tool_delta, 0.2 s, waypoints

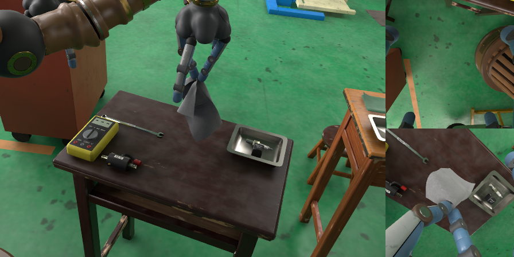R 63 468 795, 4 100 2, 90 -3 -43, 0, tips 0 -9 181, 115 0 177, 0 8 183, -115 0 177. L -354 539 995, 0 100 0, 65 0 -76, 195, tips 0 110 179, 110 0 179, 0 -110 179, -110 0 179. Camera 1460, 6 63 77, 99 -10 0

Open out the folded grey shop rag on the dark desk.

R508497500500500514500t500517490i500500500m500474485r499500500 L500500500
